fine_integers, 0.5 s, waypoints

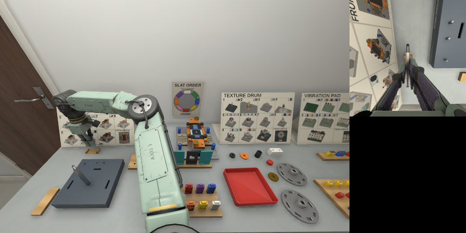R 675 438 79, 0 3 -100, -100 1 0, 8. Base. Head 0 36. Camera 243 1 558, 81 0 -59, 0 -100 0
67480,43758,7945,-22004,22203,314,835,0,0,0,9,6285

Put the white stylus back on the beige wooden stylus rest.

67306,45717,5412,-22329,22143,25,0,-6,-2,-1,24,6287
